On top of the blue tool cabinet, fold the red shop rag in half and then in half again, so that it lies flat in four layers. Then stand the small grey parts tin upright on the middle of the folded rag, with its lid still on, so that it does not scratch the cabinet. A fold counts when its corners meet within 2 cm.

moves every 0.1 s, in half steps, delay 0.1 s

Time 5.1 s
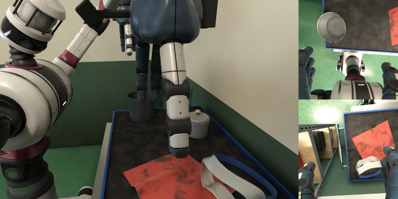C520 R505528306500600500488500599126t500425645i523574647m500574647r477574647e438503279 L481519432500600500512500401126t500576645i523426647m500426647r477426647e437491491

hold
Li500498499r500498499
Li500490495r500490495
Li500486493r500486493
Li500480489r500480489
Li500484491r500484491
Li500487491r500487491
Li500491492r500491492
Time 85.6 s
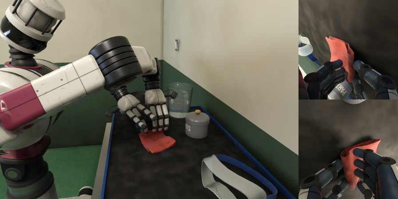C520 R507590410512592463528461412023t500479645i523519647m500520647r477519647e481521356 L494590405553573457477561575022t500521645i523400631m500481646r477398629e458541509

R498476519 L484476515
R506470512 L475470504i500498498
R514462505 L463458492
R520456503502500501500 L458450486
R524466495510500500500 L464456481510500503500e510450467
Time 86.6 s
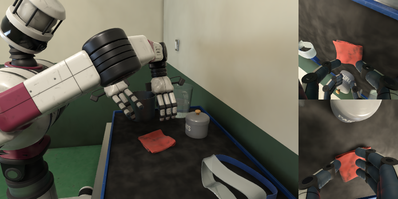C520 R515578410514597479528476407027t500477645i523522647m500522647r477522646e481517347 L482574402548583473473543586028t500523645i523397629m500478646r477398629e459521497

R528510466524498498500 L499486472530500510500
R523508470521498498500 L498486473528498509500
R517504478518498499500 L498488479524498508500
R513504482514500498500 L499492484520500507500
R510504490508500499500 L500494490512500504500
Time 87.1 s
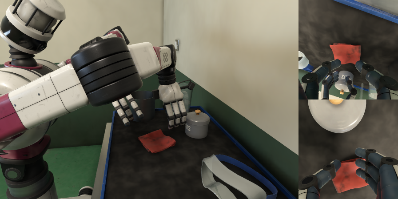C520 R521580402516599501530496405027t500477645i523522647m500522647r477522646e482521328 L482570395540592497470516594028t500523645i523397629m500478646r477398629e461511476

R506502495506500499500 L499496494507500500500
R502500497 L500498497
hold
hold
hold
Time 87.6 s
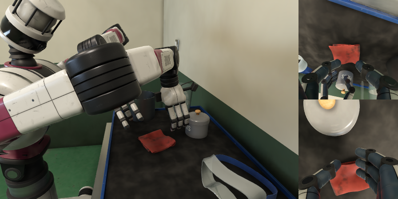C520 R523581400517598506530500405027t500477645i523522647m500522647r477522646e482522324 L481570394539592503470509595028t500523645i523397629m500478646r477398629e461510471

R500502493499500502500 L502500497502500501500
R499506484499500504500 L506502489
R500510467497500508500 L510506480502500501500
R500514453496498509500 L514508471502500501500
R501518438496498512500 L519510462504500501500
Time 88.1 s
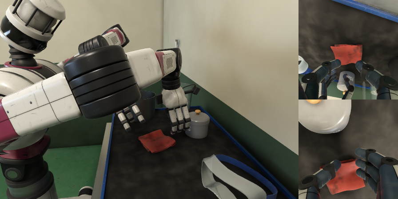C520 R523582395513599504530500405027t500477645i523522647m500522647r477522646e482523322 L483570391538593504470508595028t500523645i523397629m500478646r477398629e462510469

R500522427496500515500 L521512456506500502500
R499520432496500515500 L518512459
R501518446495500514500 L517510468502502501500
R499512464496500509500 L511506478
R500508477496500505500 L508504486501500498500
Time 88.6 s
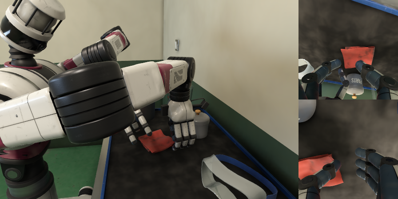C520 R523587379501600501530500405027t500477645i523522647m500522647r477522646e480527312 L488573381536593508470504595028t500523645i523397629m500478646r477398629e464512457

hold
R500500497 L501500498500500500500
hold
hold
R506502505
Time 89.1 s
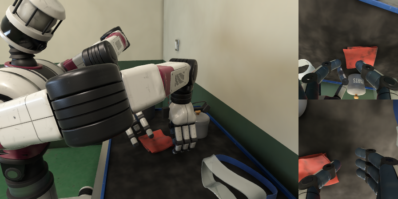C520 R522588377500600499530500405027t500477645i523522647m500522647r477522646e480527310 L489573380536593508470504595028t500523645i523397629m500478646r477398629e464513454

R515504514 L500500500
R528508523 L503502500
R534510531501500498500 L505504496
R529514534 L506506495
R518516536 L506508495
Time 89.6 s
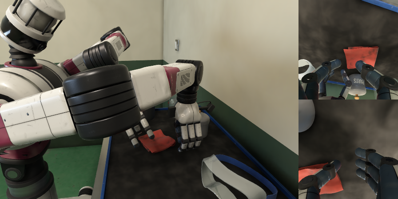C520 R528590382500600500530500405027t500477645i523522647m500522647r477522646e482528316 L489574379536593508470503595028t500523645i523397629m500478646r477398629e464513454

R503518532 L508508493
R491518526 L509508492
R484512511 L511510488498502499500
R484504501 L511512488
R482500497 L514514488
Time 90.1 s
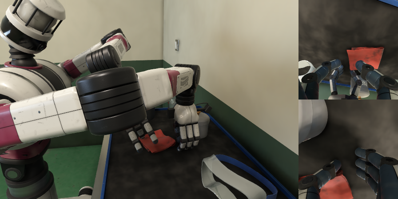C520 R528594388500600500531500405027t500477645i523522647m500522647r477522646e485530322 L492576377537593507471504596028t500523645i523397629m500478646r477398629e465515452

R482500494 L515516486
R485500494 L516516485
R488500496 L516516485498502499500
R491500498 L515516486
R497500500 L517516488
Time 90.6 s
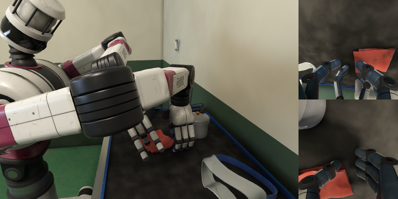C520 R524594387500600500530500405027t500477645i523522647m500522647r477522646e484529319 L496581373537593507471505596028t500523645i523397629m500478646r477398629e466518449

R507500500 L515514486498500499500
R514500501 L512514487
R522498497 L512512491
R526496489 L510510493498502499500
R516492475 L509508492
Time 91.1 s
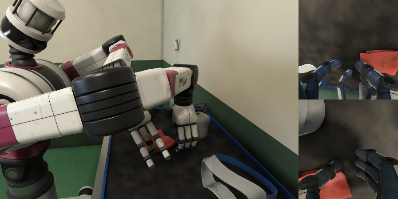C520 R527593387500600500531500405027t500477645i523522647m500522647r477522646e484530320 L500584370537593506472506596028t500523645i523397629m500478646r477398629e467521445

R503490462 L506506492
R486490459 L505504494
R474492468 L505504496
R476494479 L504504498
R484498488
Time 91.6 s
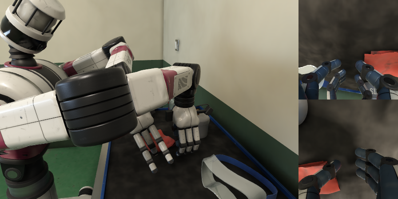C520 R525591378501600500531500405027t500477645i523522647m500522647r477522646e481529313 L501586369538592505472506596028t500523645i523397629m500478646r477398629e467522444

R492500494
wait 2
R500500500
hold
R498496503
R494490511
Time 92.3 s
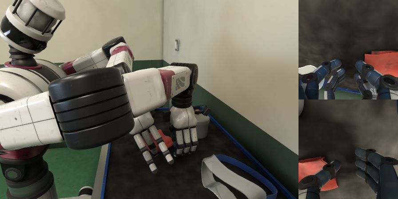C520 R523591377500600500530500405027t500477645i523522647m500522647r477522646e480528310 L501586369538592505472506596028t500523645i523397629m500478646r477398629e467522444

R492486521
R488484529502500501500
R488492533
R487502530
R490510523
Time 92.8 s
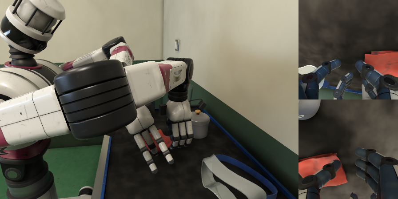C520 R521588384500600500530501405027t500477645i523522647m500522647r477522646e481527314 L501586369538592505472506596028t500523645i523397629m500478646r477398629e467522444

R496514512
R502514504
R506510502
R508508503
R508508503
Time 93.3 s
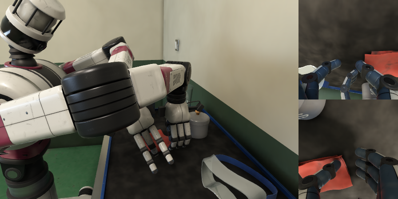C520 R520591386500600501530501405027t500477645i523522647m500522647r477522646e482528316 L501586369538592505472506596028t500523645i523397629m500478646r477398629e467522444

R506508502
R504506501
R503504500
hold
R496502499
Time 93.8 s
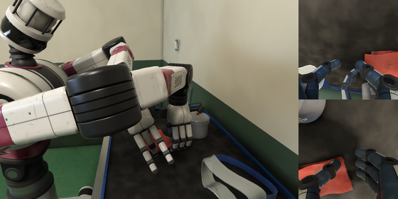C520 R522593387500600501530501405027t500477645i523522647m500522647r477522646e483529317 L501586369538592505472506596028t500523645i523397629m500478646r477398629e467522444

R493500500
R491498498
R491496498
R494494498
R498488499
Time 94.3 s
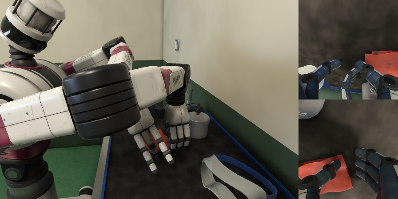C520 R520592386500600501530501405027t500477645i523522647m500522647r477522646e482528316 L501586369538592505472506596028t500523645i523397629m500478646r477398629e467522444

R501484496
R501482488
R505488476
R509496464
R510502463e495512474
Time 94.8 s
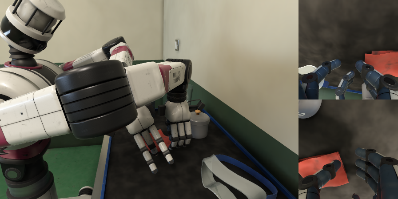C520 R521589383500600501530501405027t500477645i523522647m500522647r477522646e481527314 L501586369538592505472506596028t500523645i523397629m500478646r477398629e467522444

R510506467
R508506476
R505504484
hold
R500500497
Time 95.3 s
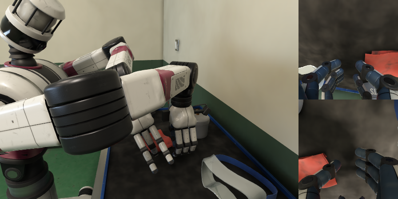C520 R523590376500600501530501405027t500477645i523522647m500522647r477522646e480529308 L501586369538592505472506596028t500523645i523397629m500478646r477398629e467522444

hold
hold
R505506504498500499500 L504508501
R511510508 L510518503
R518518513496500499500 L518530503
R522522517494502498500 L522538504
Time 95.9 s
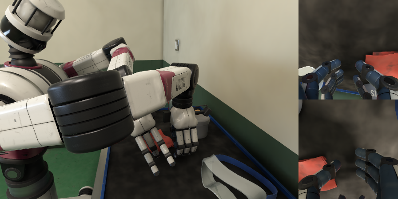C520 R524591377500600500530500405027t500477645i523522647m500522647r477522646e480529310 L503588369538592505472506596028t500523645i523397629m500478646r477398629e468523444

R517520520 L520536507
R510516520497500498500 L512528511499500502500
R497512518 L503516512
R491510516 L496512515
R489508512t500496501 L494512515t500504501
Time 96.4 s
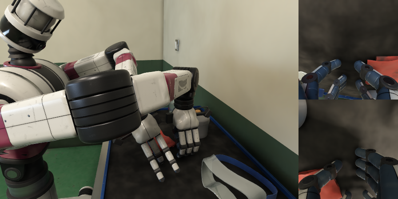C520 R526595381502600496530496405024t500480644i523522647m500522647r477522646e483530316 L506595371537593505472506596024t500520643i523397629m500478646r477398629e469527445

R487508510 L491510516500500500500t500507502
R486506509t500492502 L491508516t500510504
R487506510t500491502 L491508516t500512504
R490506510t500490503 L492508514t500513505
R492506511t500490503 L492508514t500515505
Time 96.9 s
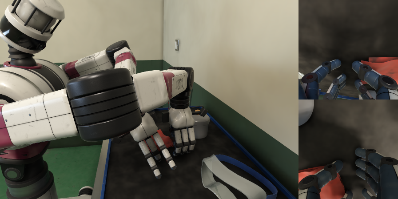C520 R524595384502600497530496405024t500481643i523522647m500522647r477522646e483530317 L504595375538592504473507596021t500516642i523397629m500478646r477398629e470526449

R494506508t500490503 Lt500516505
Rt500489503 Lt500517505
R500506500t500489503 L501508498t500518505
R501506496t500489503 L502504491t500519505
R503506490t500489503 L498494489t500518504
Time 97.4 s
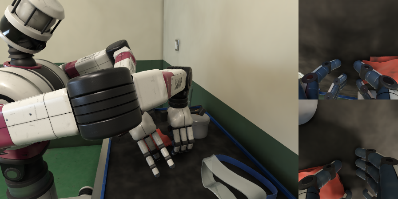C520 R523595385502600497530496405026t500478644i523522647m500522647r477522646e483530318 L503595375538592505472506596025t500521644i523397629m500478646r477398629e470526450

R505504484 L492480491t500516503
R504500481 L481458498
R501496478 L470440507t500495499
R497488480t500499501 L459434522500498500500t500489498
R494478481t500504500 L450438533502498501500t500488497e486462532
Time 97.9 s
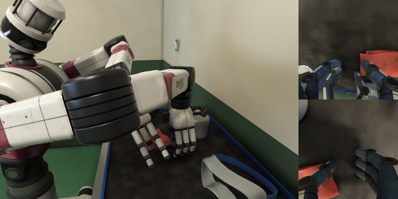C520 R524594380501600497530496405036t500468647i523522647m500522647r477522646e482530315 L498585375538593504472507596038t500534647i523397629m500478646r477398629e468521450

R494478485t500507498 L452450534504496501500t500492498e488472529
R494484488t500508498 L461464528e490478520
R497488490 L476476519503498502500e492484514
R499494494 L486486512e495490504
R501496498 L495494506t500499500
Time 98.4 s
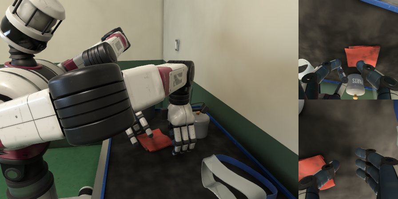C520 R522589377502600496530496405029t500475645i523522647m500522647r477522646e480527311 L488574382537593507470504595029t500525645i523397629m500478646r477398629e465513457

hold
R500500500 L500500500
hold
hold
R502502501500500503500
R506502502500500507500
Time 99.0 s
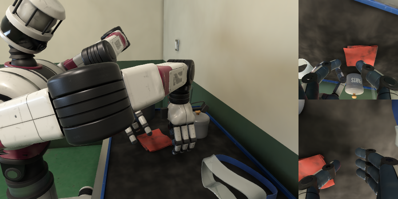C520 R522589377501600496530496405028t500476645i523522647m500522647r477522646e480527311 L488573382537593508470504595028t500524645i523397629m500478646r477398629e464512457

R509502504497500510500
R514502505496500515500
R518504509496500522500
R523506510495500526500
R524506511494500528500
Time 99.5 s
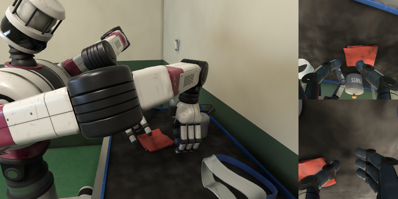C520 R525589378487599494530498405028t500476645i523522647m500522647r477522646e483529318 L488573382537593508470504595028t500524645i523397629m500478646r477398629e464512457

R523506510494500528500
R520504510495500524500
R515502506495500516500
R509502504497500510500
R506502502498500506500
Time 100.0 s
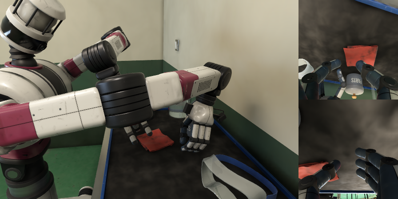C520 R530590380466594489530500405028t500476645i523522647m500522647r477522646e488535336 L488573382537593508470504595028t500524645i523397629m500478646r477398629e464512457

hold
R502502501499500502500
R500500500
hold
Rt500496500i500504500m500504500r500504500 L500500500
R500496500501500498500t500488500i500513500m500513500r500513500 L498494503500498500500
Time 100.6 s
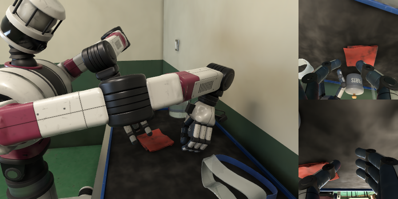C520 R531590381464593489530500405028t500476645i523522647m500522647r477522646e488537340 L488573382537593508470504595028t500524645i523397629m500478646r477398629e464513457

R500492500501500496500t500487500i500513500m500513500r500513500 L495486506
R497484500502500494500 L492470511500496500500
R496476502503500492500m500505500 L490456517500496500500
R494466501503500490500 L484440525502494501500
R494458501504502485500 L481430536502490501500
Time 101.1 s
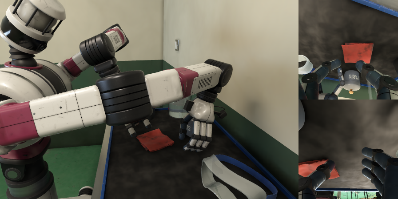C520 R530587381468594490531500405053t500464645i523535647m500535647r477535647e487534337 L486567385537593508468504595028t500524645i523397629m500478646r477398629e462509459

R494448501506500482500 L479430552500488500500
R493440500507500480500 L478438569500484500500
R493436502507500478500 L482458587500482500500
R494434505508500476500t500496500i500504500m500504500r500504500 L485476596502480501500
R494440511508500476500t500488500i500512500m500512500r500512500 L489490602502480501500
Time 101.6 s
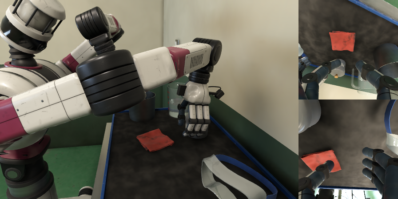C520 R529573381485599495530500405055t500463645i523535647m500535647r477535646e483524327 L481551400535593512457505590028t500524645i523397629m500478646r477398629e456502472

R498452519508500476500t500480500i500520500m500520500r500520500 L489494602502478501500
R504468528508496476500t500478500i500524500m500524500r500523500 L490496603502478501500
R510480537507492478500t500480500r500518500 L490496600502480501500e454496581
R514492545508490479500 L489494602502480501500e444492578
R514500551508488479500t500493499 L489494602502480501500e446502575
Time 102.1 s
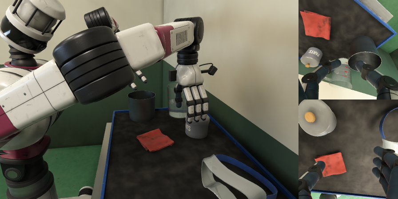C520 R530562387507600502533500406099t500442646i523559647m500559647r477559647e479516323 L477549427532593519441504580028t500524645i523397629m500478646r477398629e447502495

R516506552508490479500 L492496601502480501500
R517506550507490480500 L492496601500480500500
R515504544508492483500 L491494596501480498500
R510504537508492486500 L490494587503482500500
R508504529507494488500 L492496571502484501500
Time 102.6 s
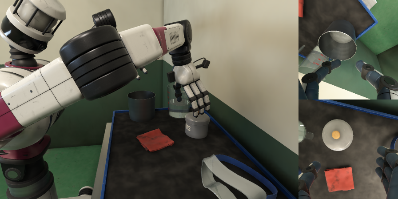C520 R534562401524597510542500409109t500436645i523562647m500562647r477563647e480516327 L474548455528593524427505568028t500524645i523397629m500478646r477398629e433506515

R509504522504496491500 L495498556502488501500
R505502516502498494500 L497498538502492501500
R503502510502498497500 L499498522
L500498510501498498500
hold
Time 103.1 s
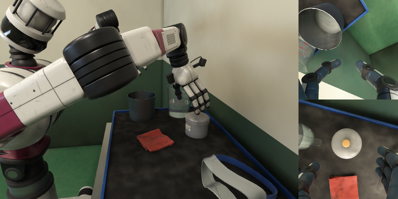C520 R536563406530594515545500411109t500436645i523562647m500562647r477563647e480517328 L473547468525593527421504561028t500524645i523397629m500478646r477398629e426510523

hold
L498500499
hold
hold
R503506502
R506516505
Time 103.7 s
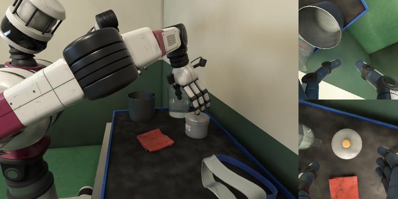C520 R536563406530594515545500411109t500436645i523562647m500562647r477563647e480517328 L473547468526593528421504561028t500524645i523397629m500478646r477398629e426510523

R511532508
R517546510501500498500
R522560514
R525568514
R523570512
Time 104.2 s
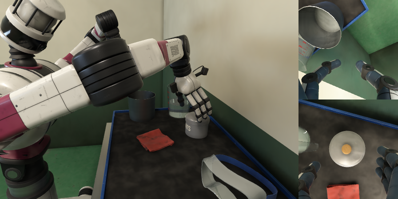C520 R540573409531594516545500411109t500436645i523562647m500562647r477563647e483522330 L473547468526593528421504561028t500524645i523397629m500478646r477398629e426510523

R522566511
R517554510
R512540507
R509528504
R508520503
